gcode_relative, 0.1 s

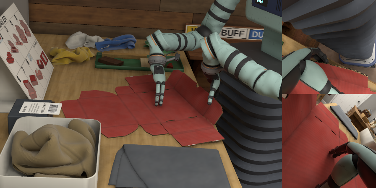R 390 -116 15, 1 1 -100, 35 94 1, 81, tips 13 -10 102, 18 89 104, 2 91 105. L 280 54 62, 22 26 -94, 61 71 34, 79, tips 17 21 99, 20 -68 88, 5 -73 94. Base. Camera 1007 1170 645, -36 -84 -40, -93 36 7

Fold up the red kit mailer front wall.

T1 G91 G1 X0.0 Y0.0 Z0.0 A0.0 B0.0 C0.0 S72.5
T1 M100 (middle) 1.0 -0.9 -0.1
T2 G91 G1 X5.7 Y0.1 Z1.8 A0.0 B0.0 C0.0 S77.4
